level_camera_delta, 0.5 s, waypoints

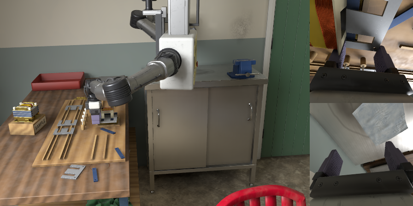R 176 421 2413, 0 100 0, -16 0 -99, 94. L -309 644 1537, 0 100 0, 8 0 -100, 63. Base. Camera 703, -1 35 94, 100 2 0

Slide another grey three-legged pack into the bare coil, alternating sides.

R500500500 L499500511500500500490 B500500500
